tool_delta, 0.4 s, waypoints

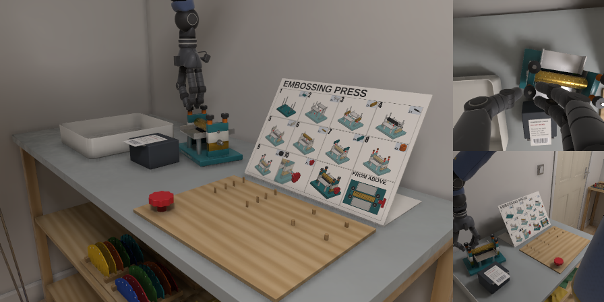R -124 220 1278, 1 100 0, 56 0 -83, 23, tips 0 -23 176, 15 22 178, -15 22 178. Base. Camera 389, 0 29 96, 100 0 0

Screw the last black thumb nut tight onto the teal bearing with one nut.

R498501500501500403501t500500500i500500500m500499500 B500500500
